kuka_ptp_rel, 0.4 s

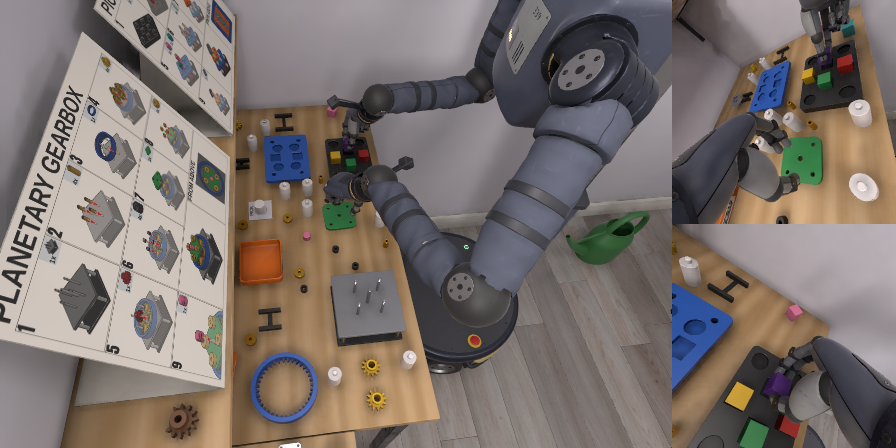R joints 1 1 -29 101 -29 -100 104, 422 -131 851, 12 18 -98, 23 -96 -15, 21, tips 15 28 124, 24 65 125, 6 64 125, -10 42 56, -22 41 51. L joints 34 48 -76 112 28 -43 29, 411 110 872, 0 0 -100, -71 71 0, 36, tips 15 -22 124, 24 -72 125, 6 -72 125, -10 -40 66, -21 -39 60. Torso joints 842. Base. Camera 399 740 1710, 3 -56 -83, -99 -10 3

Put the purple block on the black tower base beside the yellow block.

R: PTP_REL {A1 -0.56, A2 0.67, A3 -0.45, A4 0.04, A5 0.18, A6 1.85, A7 -0.07}
R: GRIP(6.6)
L: PTP_REL {A1 0.03, A2 -0.06, A3 -0.01, A4 -0.03, A5 0.01, A6 -0.05, A7 0.00}
L: GRIP(36.2)
